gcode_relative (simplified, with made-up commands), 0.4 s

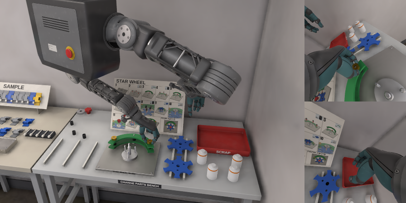R 380 -319 211, 0 0 -100, 100 0 0, 40, tips 15 19 125, 24 74 125, 6 74 125, -10 40 66. L 210 -167 65, 0 0 -100, -52 85 0, 19, tips 15 -36 124, 24 -70 125, 5 -70 125, -10 -43 56. Base. Camera -622 -822 860, 70 53 -48, 60 -80 0

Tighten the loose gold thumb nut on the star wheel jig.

T2 G91 G1 X-0.1 Y0.0 Z0.9 A0.0 B0.0 C0.0 S40.0
T2 M100 (thumb) 3.9 30.9 6.4
T2 M100 (index) 0.9 -17.4 2.1
T2 M100 (middle) 0.1 -16.2 2.3
T2 M100 (ring) 0.0 1.1 3.0
